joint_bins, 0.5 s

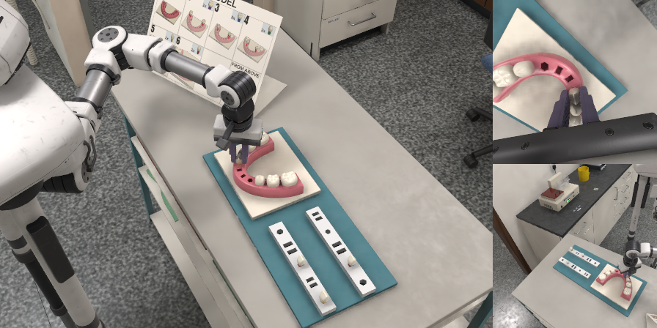R joints -42 94 82 123 82 95 62, 616 -137 76, 0 0 -100, -59 81 0, 17. Torso joints 634. Base. Camera -6 -826 1121, 45 48 -76, 72 -70 -1

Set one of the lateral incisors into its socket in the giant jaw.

128 127 130 129 130 127 128 86 128 128 128 128
